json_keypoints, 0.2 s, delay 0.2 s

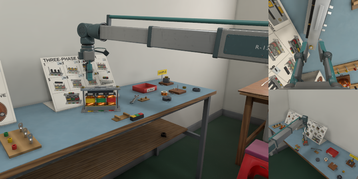R 926 258 179, 0 0 -100, -95 33 0, 25. Base. Camera 43 772 384, 70 -66 -26, -68 -73 1
{"arm": {"points": [926.2, 257.6, 299.4, 947.1, 250.4, 179.3, 904.8, 264.9, 179.4]}, "base": [0.0, 0.0, 0.000]}

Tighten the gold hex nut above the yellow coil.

{"arm": {"points": [944.4, 283.6, 280.6, 964.9, 293.5, 160.7, 924.9, 273.3, 160.5]}, "base": [-0.2, 0.0, 0.000]}
